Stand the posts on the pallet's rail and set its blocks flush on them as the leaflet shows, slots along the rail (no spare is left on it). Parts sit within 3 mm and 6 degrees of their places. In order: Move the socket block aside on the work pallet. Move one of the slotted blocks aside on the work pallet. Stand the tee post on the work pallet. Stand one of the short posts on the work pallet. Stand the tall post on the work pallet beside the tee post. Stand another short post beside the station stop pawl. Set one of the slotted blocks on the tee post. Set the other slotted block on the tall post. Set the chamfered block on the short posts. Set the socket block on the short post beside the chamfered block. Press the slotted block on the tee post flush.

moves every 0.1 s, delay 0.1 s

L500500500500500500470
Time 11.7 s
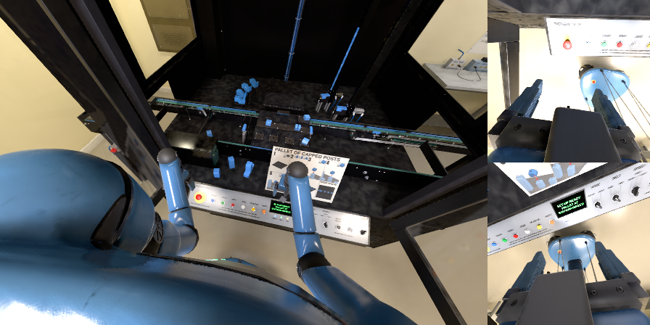C553 R550688336500600500592500462094e552648258 L423688354500600500592500462094e447653281 E522553

R500500497 L502497505501499500500
R500500493500499500500 L504493513501498499500
R500500490501497500500 L506489522503496499500
R500500487501496500500 L509485531505494498500
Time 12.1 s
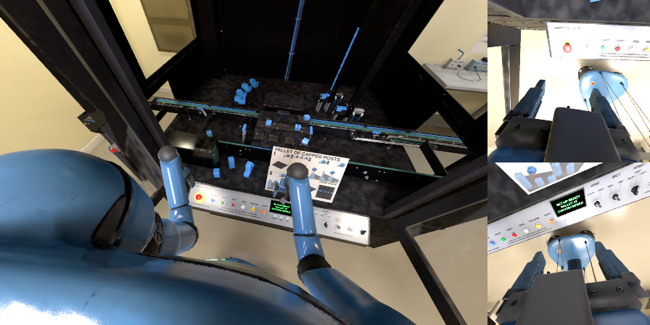C553 R550688333500600501593500464094e552649255 L424685359501600502594500465070e446652286 E522553

R500501483501495499500 L511482538506492498500
R500501481502494499500 L512480541508491498500
R500501479503493499500 L513479543509490498500
R500501477503492499500 L512478543509489498500
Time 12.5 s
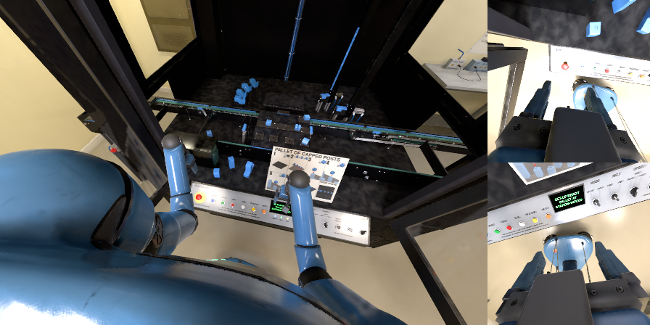C553 R550688326501600503596500471094e552651249 L429678374503599512597500476064e446649294 E522553

R500501478502492499500 L512478543509489498500
R500501479502493500500 L511479543509489499500
R499501482502494500500 L511480541509490499500
R500501484501495500500 L510481538507492499500
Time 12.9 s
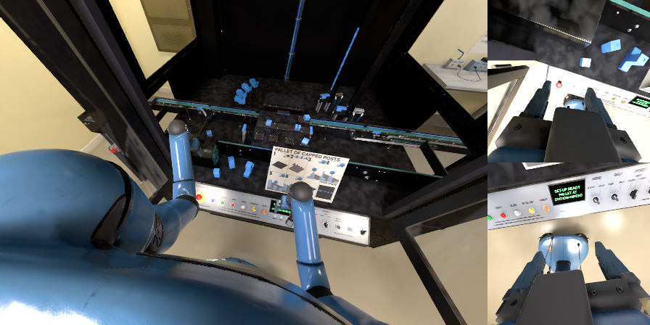C553 R550689316501600508599500483094e553654235 L435668396502596526600500494064e446643308 E522553

R500500487501496500500 L508484531505494500500
R500500490 L506488523504496500500
R500500494500499500500 L504493513
R500500497
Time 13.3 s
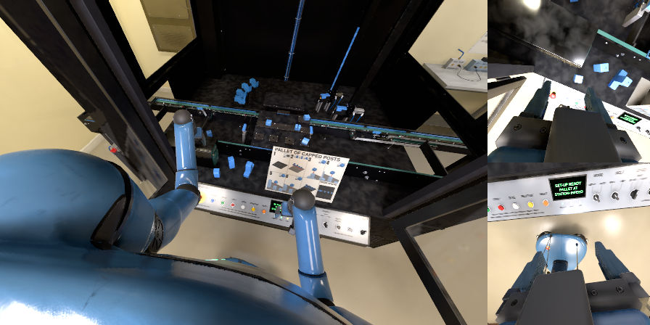C553 R550689312501600509599500487094e553655230 L438663406500595532600500501064e447639315 E522553

L500499500
hold
hold
L500500500 B501501498
B505503493
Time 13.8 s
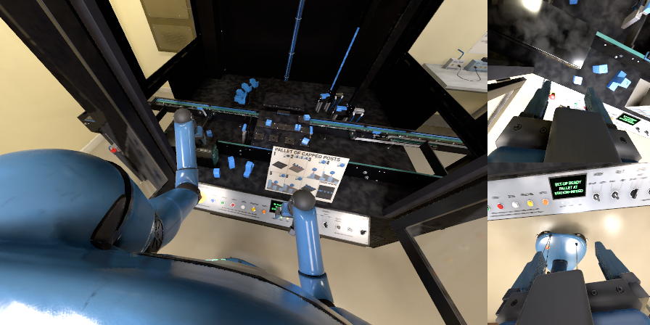C553 R550689312501600509599500487094e553655231 L438663406500595532600500501064e447639315 E522553

B510507487
B515510481
B520513475
B525515469
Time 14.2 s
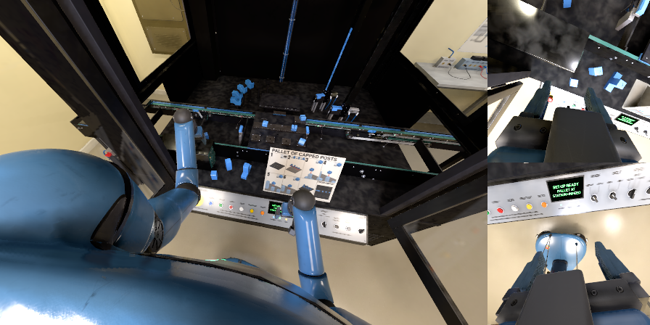C553 R550689312501600509599500487094e553655232 L438662407500595532600500501064e447639316 E522553

B528517464
B531519460
B533520457
B535521455
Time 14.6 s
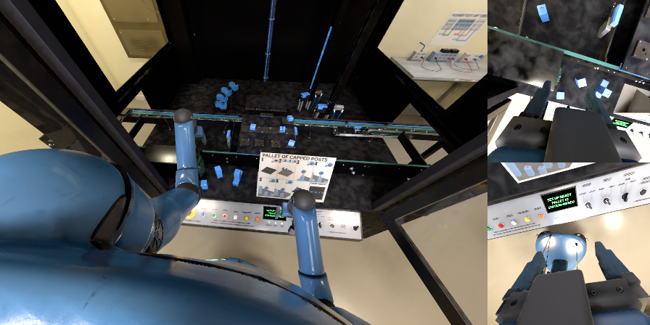C553 R550689312501600509599500487094e553655230 L438663406500595532600500501064e447639315 E522553

R500500500 B536522454
B537523453
B536522453
B535521454
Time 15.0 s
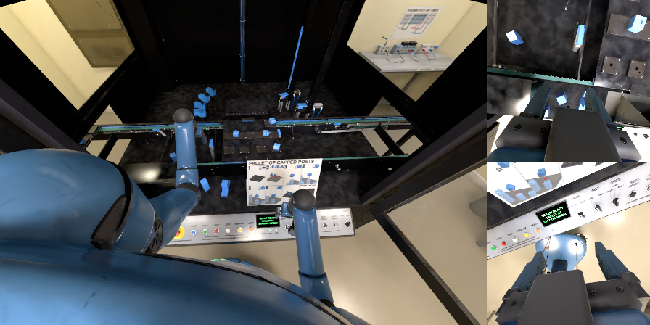C553 R550689312501600509599500487094e553655230 L438663406500595532600500501064e447639315 E522553

B533520457
B531519461
B527517465
B523515469
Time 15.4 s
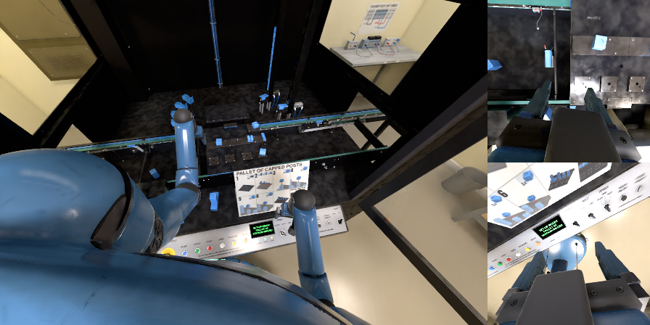C553 R550689311501600509599500487094e553655230 L438663406500595532600500501064e447638315 E522553

B519512475
B515509481
B510506487
B504503494
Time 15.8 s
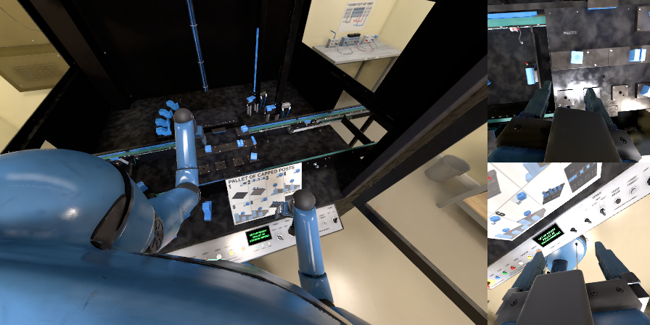C553 R550689311501600508599500487094e553655230 L438663406500595532600500501064e447638314 E522553

hold
hold
hold
hold
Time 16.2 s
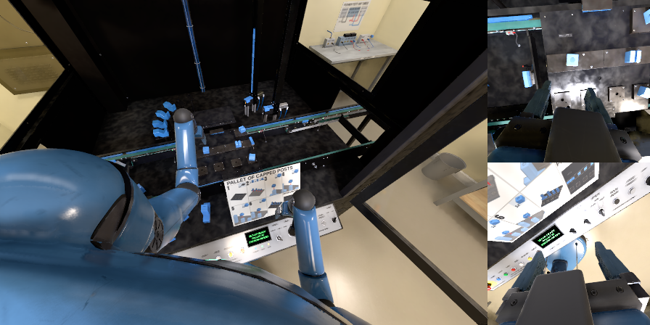C553 R550689312501600509599500487094e553655231 L438663407500595532600500501064e447639315 E522553

hold
hold
hold
hold
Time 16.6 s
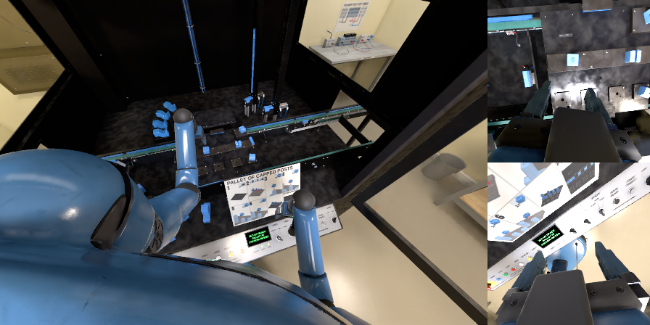C553 R550689311501600509599500487094e553655230 L438663406500595532600500501064e447639315 E522553

hold
R500502499 L500502499
R500509500e500509500 L500509500e500509500
R500517500e500518500 L500518500e500518500
